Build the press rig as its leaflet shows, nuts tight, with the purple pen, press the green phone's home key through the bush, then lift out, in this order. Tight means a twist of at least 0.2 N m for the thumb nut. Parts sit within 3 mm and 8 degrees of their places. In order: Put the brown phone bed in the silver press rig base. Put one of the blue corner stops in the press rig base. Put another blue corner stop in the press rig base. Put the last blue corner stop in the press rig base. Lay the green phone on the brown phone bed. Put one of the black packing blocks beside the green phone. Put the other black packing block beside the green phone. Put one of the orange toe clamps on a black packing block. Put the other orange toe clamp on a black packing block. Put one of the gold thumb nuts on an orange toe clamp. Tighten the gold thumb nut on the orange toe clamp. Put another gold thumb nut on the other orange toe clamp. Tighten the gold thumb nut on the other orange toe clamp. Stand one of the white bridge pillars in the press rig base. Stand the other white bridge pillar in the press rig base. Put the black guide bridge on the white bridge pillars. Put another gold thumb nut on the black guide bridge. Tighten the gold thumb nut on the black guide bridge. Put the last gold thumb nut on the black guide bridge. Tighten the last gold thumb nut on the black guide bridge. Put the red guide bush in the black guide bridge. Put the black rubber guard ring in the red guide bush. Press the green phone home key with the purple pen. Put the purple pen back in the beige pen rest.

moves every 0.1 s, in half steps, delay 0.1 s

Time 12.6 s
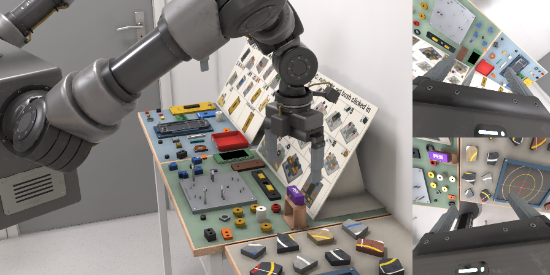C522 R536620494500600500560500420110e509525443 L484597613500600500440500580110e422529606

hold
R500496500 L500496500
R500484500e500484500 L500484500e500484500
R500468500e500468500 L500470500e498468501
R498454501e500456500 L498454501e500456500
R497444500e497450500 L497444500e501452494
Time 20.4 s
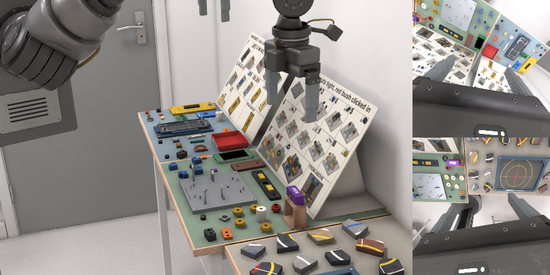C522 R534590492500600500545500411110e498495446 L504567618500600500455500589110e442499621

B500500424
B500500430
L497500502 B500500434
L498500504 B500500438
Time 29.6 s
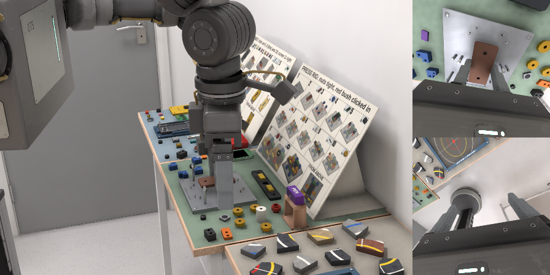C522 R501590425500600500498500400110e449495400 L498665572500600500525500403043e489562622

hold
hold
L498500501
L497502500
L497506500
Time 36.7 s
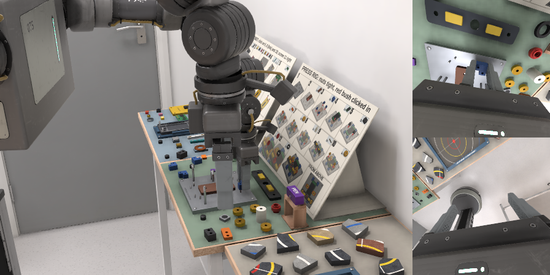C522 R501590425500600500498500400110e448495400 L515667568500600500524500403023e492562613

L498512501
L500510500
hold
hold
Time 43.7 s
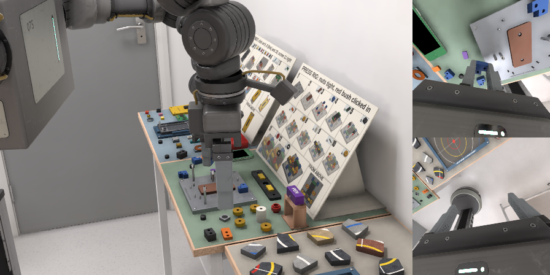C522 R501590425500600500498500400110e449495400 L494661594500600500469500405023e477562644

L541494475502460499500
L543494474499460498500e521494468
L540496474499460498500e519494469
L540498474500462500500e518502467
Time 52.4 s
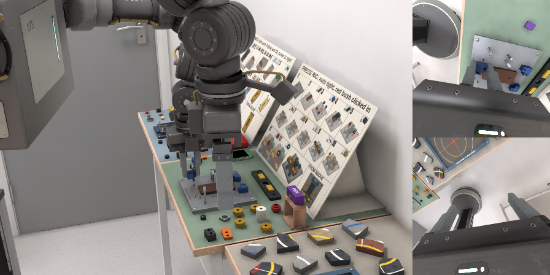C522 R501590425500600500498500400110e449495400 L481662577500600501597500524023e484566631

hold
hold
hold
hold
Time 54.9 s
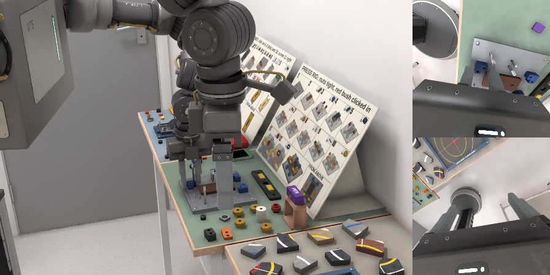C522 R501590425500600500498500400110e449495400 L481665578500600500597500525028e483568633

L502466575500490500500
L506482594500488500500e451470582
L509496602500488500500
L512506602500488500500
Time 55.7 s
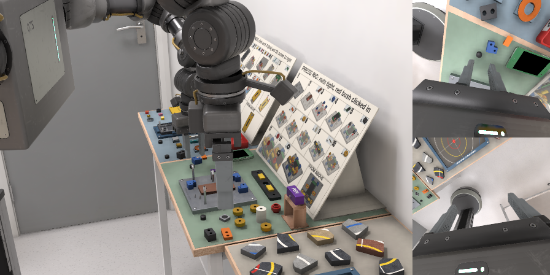C522 R501590425500600500498500400110e448495400 L483663614500600500592500539032e461562661

L505518534
L503510515
L501504504
hold
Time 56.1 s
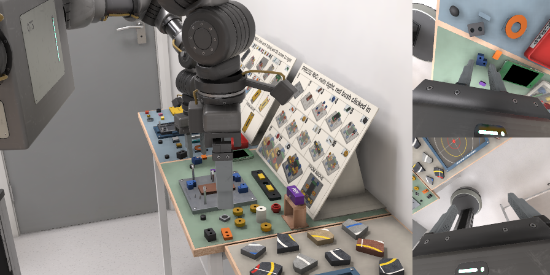C522 R501590425500600500498500400110e448495400 L484666619500600500591500541032e458563663

hold
L500512500e505500496
L500526500
L498532501
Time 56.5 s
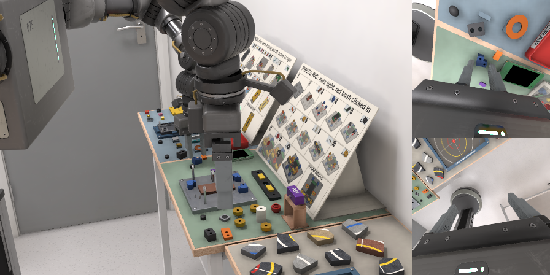C522 R501590425500600500498500400110e449495400 L484667619500600500591500541032e458563663

L498526501
L500514500
L500504500
hold
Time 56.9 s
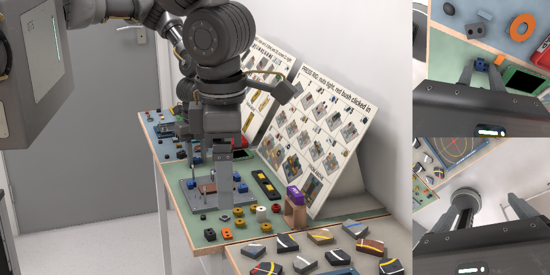C522 R501590425500600500498500400110e449495400 L484672619500600500591500541032e459566661

L500500500500500500468
L500500500
hold
hold
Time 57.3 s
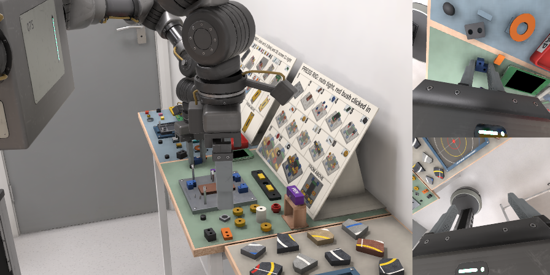C522 R501590425500600500498500400110e449495400 L484672619500600500591500541023e459566662

L500496500
L499478498
L500454493
L502432472500502500500
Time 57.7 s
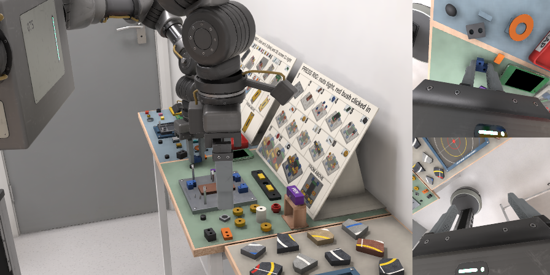C522 R501590425500600500498500400110e449495400 L484668619500600500591500541023e459563662

L502424444500506500500
L500442414501508502500e558472454
L500466394501508502500e576486428
L500484384501510502500e581498414
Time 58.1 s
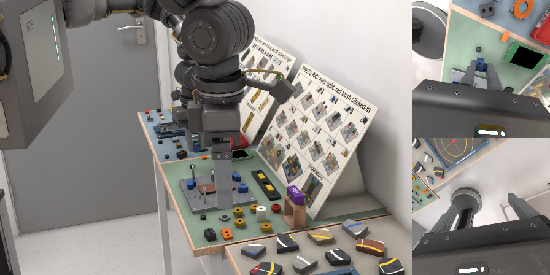C522 R501590425500600500498500400110e449495400 L484656606500600500593500537023e464559659

L500488384498510501500e574504405
L500490384498510501500e569506401
L500492384498510501500e565502394
L500498384500510500500
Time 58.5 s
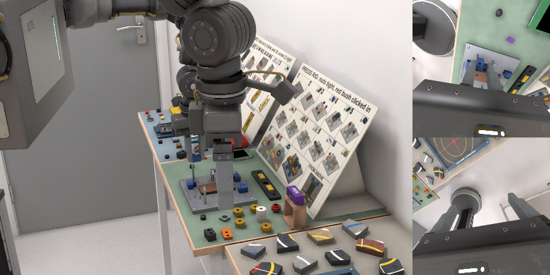C522 R501590425500600500498500400110e449495400 L485654583500600500595500531023e480559640

L501506388499508498500
L503526412499506498500
L503544439500506500500
L501550467
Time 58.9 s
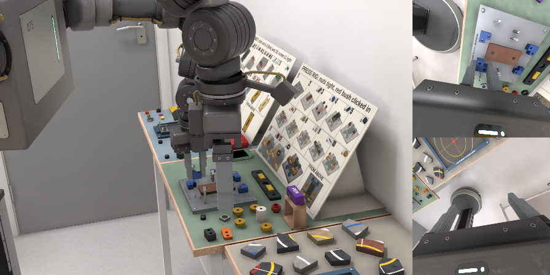C522 R501590424500600500498500400110e449495400 L485659561500600500597500525023e490564616

L499546486
L500528497
hold
hold
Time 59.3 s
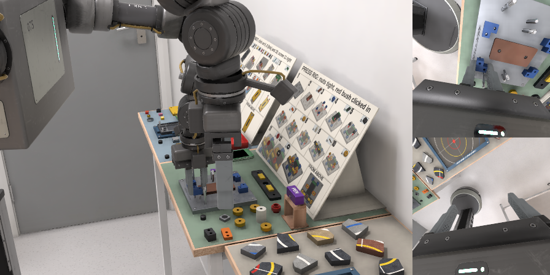C522 R501590425500600500498500400110e449495400 L486665560500600500597500525023e490569614

hold
L499502498
L497504500
L497508500500502500500
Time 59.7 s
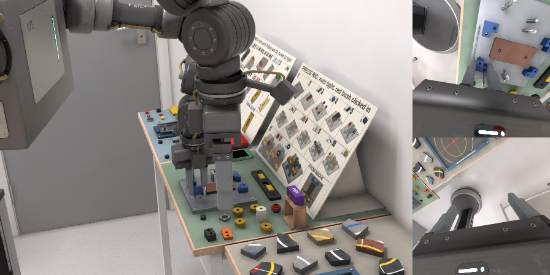C522 R501590425500600500498500400110e449495400 L485665559500600500597500525023e490569614

L497510500
L500512500
L500512500
L500514500
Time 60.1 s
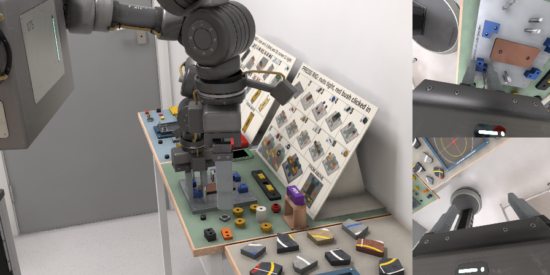C522 R501590425500600500498500400110e449495400 L485668559500600500597500524023e490571613

L500512500
hold
hold
hold
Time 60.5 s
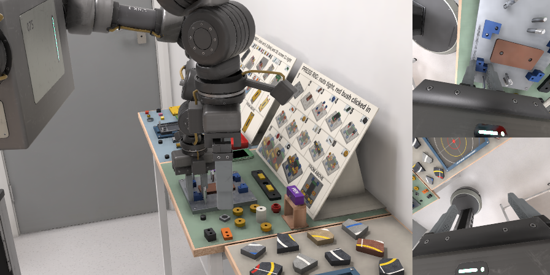C522 R501590425500600500498500400110e449495400 L485669559500600500597500524023e490572613

L500502500500500500515
L500502500500500500505
hold
L500484500
L500460500
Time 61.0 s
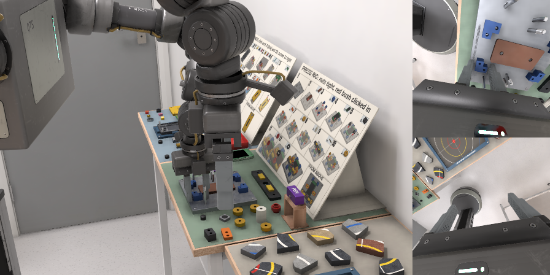C522 R501590425500600500498500400110e449495400 L485669559500600500597500524028e490572613

L504434509500506500500e508446514
L509420526500518500540e504430529
L513434542500528500500
L517466554500534500500
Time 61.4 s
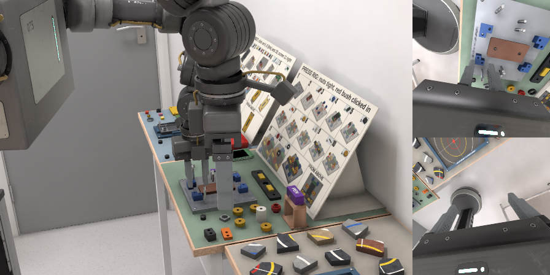C522 R501590425500600500498500400110e449495400 L486656562501600500599499516028e490560619

L517494562501538502500
L522506561500540500500
L523508560500540500500
L522508558500540500500
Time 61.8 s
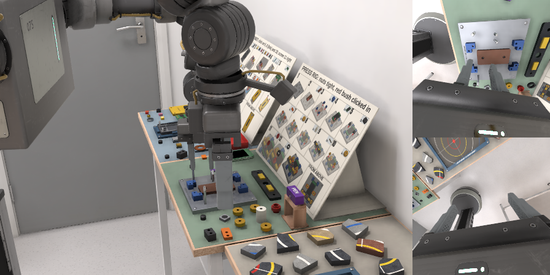C522 R501590425500600500498500400110e449495400 L490654575500600500599500489051e485558630

L520508559500540500500
L520508562500540500500e475492545
L520508562500540500500e476490542
L522506561500540500500e476488539
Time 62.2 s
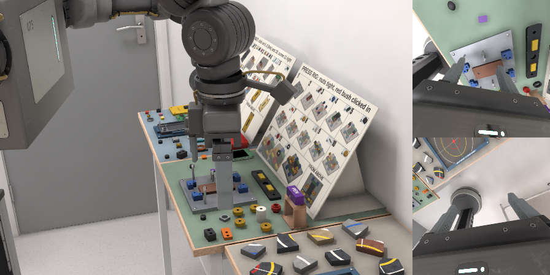C522 R501590425500600500498500400110e449494400 L494656587500600500593500462068e480557639

L522506561500540500500
L523506560500540500500
L522506558502540499500
L519506558499540498500
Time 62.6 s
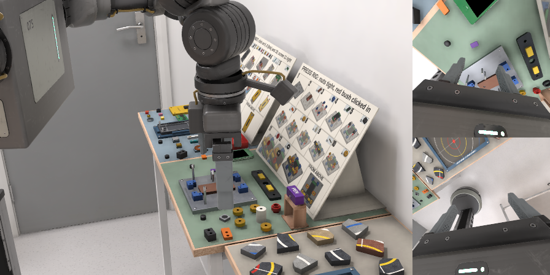C522 R501590425500600500498500400110e449494400 L499657599500600500578500438068e476555646

L520506559499540498500
L520508562500540500500
L522510561502540499500
L520510559502540499500
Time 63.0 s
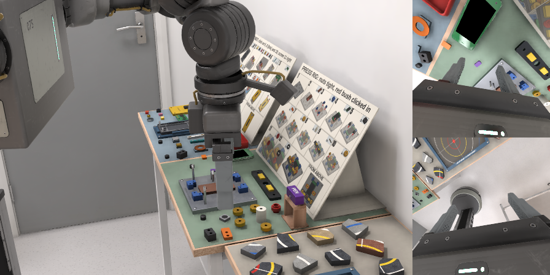C522 R501590425500600500498500400110e449494400 L502658610500600499560500420068e472555650

L520514555500538500500e491494511
L519520553500536500500e490502510
L515528541500528500500e490522510
L507538527500518500500e494536505
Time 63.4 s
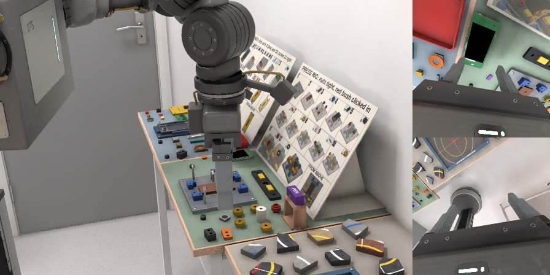C522 R501590425500600500498500400110e449495400 L506661621500600500537500407068e470554653

L501536512e497528500
hold
hold
hold
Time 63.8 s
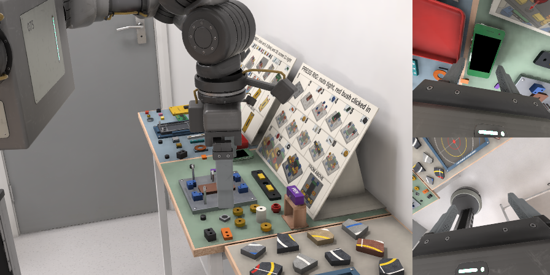C522 R502589425500600500498500400110e449494400 L507667625500600499530500404068e469559653

hold
L500510500
L500522500
L498528501500502500500
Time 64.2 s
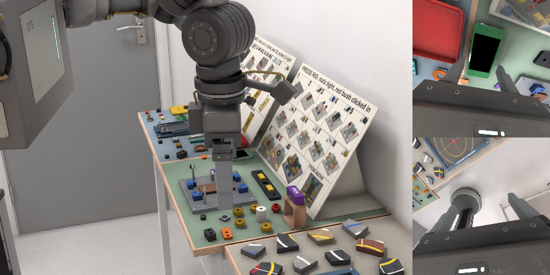C522 R501590425500600500498500400110e449495400 L507668625500600500530500405068e469560653

L498522501
L500512500
hold
hold
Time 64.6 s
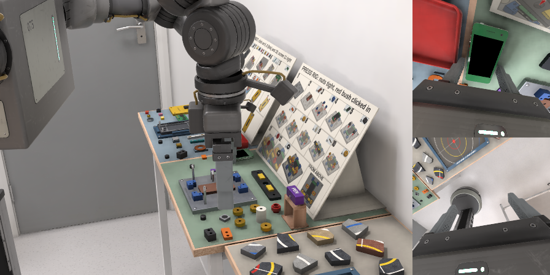C522 R501590425500600500498500400110e449495400 L507672625500600500529500404068e470562652

L498500501502500499460
L500500500502500499460
L500500500500500500460
L500500500500500500460
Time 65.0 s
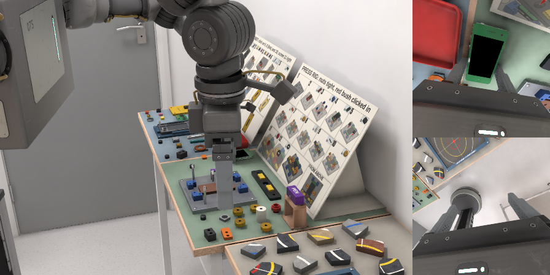C522 R501590425500600500498500400110e449495400 L507672625500600500529500404058e470562652

L499496498500500500490
L497478492500500500490
L494456482500500500490
L487446451
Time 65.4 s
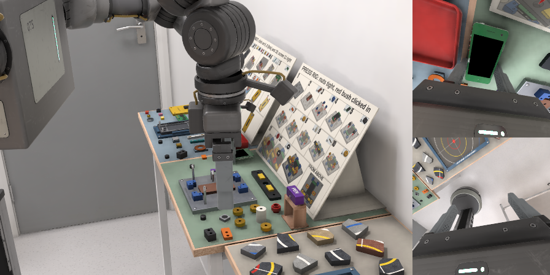C522 R501590425500600500498500400110e449495400 L507671624500600500529500404058e470562652

L478450422500502500500
L475456400
L477460396498504501500e539480455
L475464393
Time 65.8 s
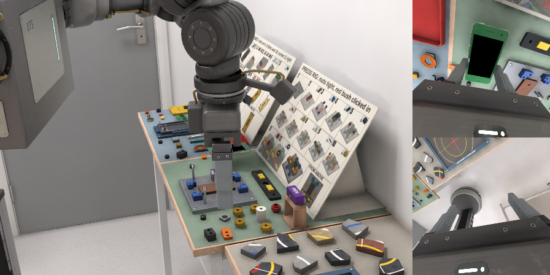C522 R501590425500600500498500400110e449495400 L504661611501600500528500404058e472557650

L474464395500504500500
L471464395
L474466398500502500500
L474476403498502501500
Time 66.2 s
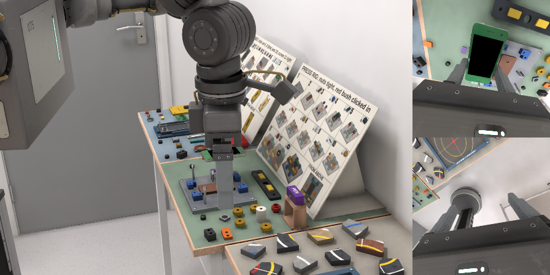C522 R501590425500600500498500400110e449495400 L498653587501600500526500403058e483554635

L478494415
L484526443500502500500
L493552473e512538465
L495560494e503540483
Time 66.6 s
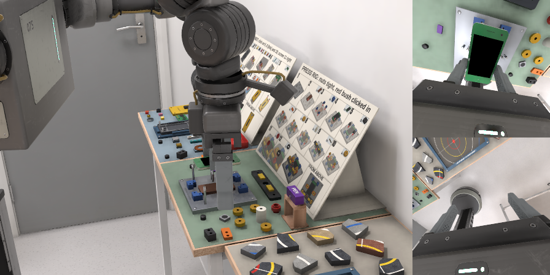C522 R501590424500600500498500400110e449495400 L494654572500600500525500403058e488558624

L497550500e500532490
L498528501
L500508500500500500500
hold
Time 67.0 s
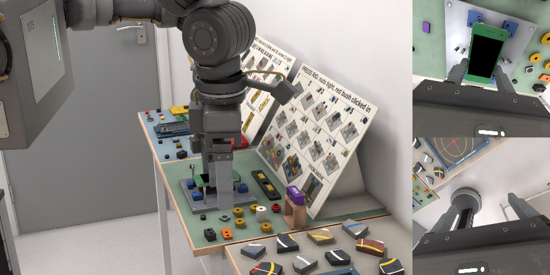C522 R501590425500600500498500400110e449495400 L494663572500600500525500403058e488562623

hold
L500498500
L499498498504500505500
L496498498508500514500
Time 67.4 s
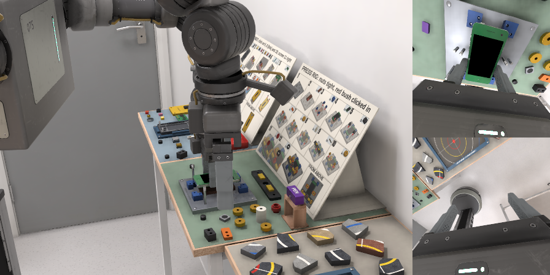C522 R501590425500600500498500400110e449495400 L494663571499600501524501403058e488562622

L498500497509500516500
L498506497
L499508498504502502500
L497506500502504499500
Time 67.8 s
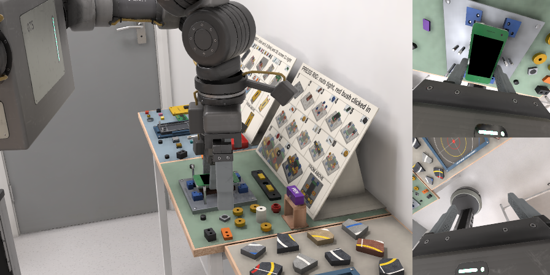C522 R501590424500600500498500400110e449495400 L493664571492600505524507403058e490562618

L499502498500506500500
L500504497
L503506498497500500500
L506504501
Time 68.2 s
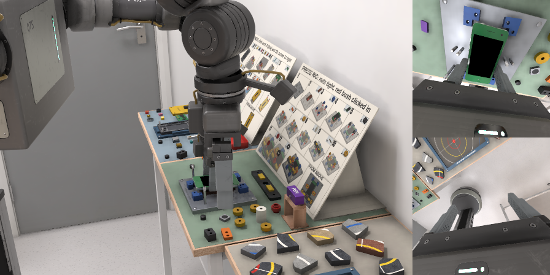C522 R501590425500600500498500400110e449495400 L493665571492600505522507403058e490563617

L507502503499500498500
L503502500502500496500
L500504497503500493500
L500502497501498494500
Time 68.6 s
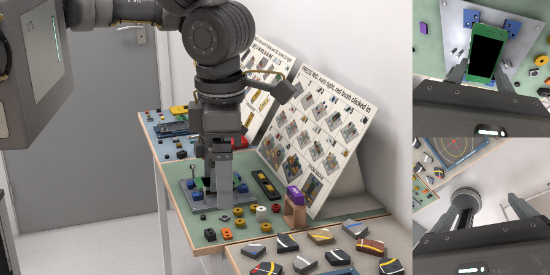C522 R501590425500600500498500400110e449495400 L494666571494600505522506403058e490564618

L499502496499496496500
L498504497495496496500
L497506500491500494500
L497506500491500494500
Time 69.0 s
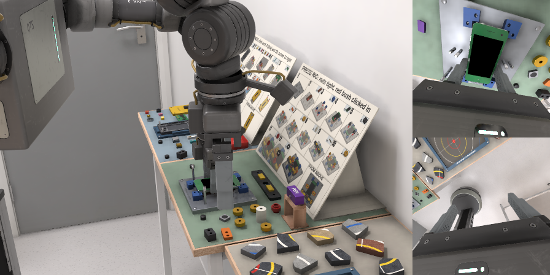C522 R501590425500600500498500400110e449495400 L494667571498600503525503403058e489565620

L497506500494500495500
hold
hold
hold
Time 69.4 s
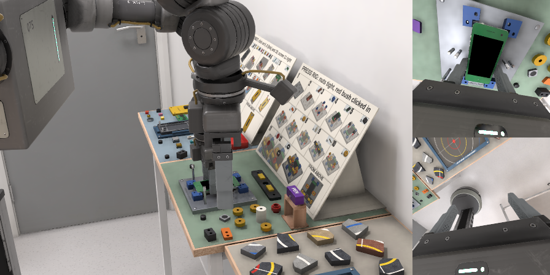C522 R501590425500600500498500400110e449495400 L494667571500600500524500403058e488566622

L500500500500500500515
L500500500500500500506
hold
hold
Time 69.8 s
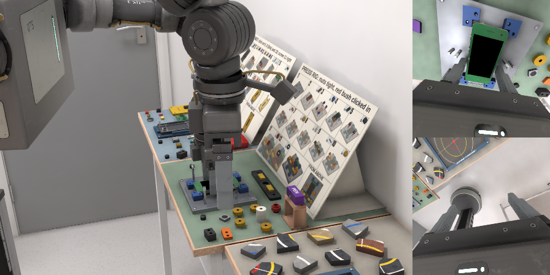C522 R501590425500600500498500400110e449495400 L494667570500600500524500403064e488566622

L498494501
L498474504
L495452511500498500500
L486438535500492500500
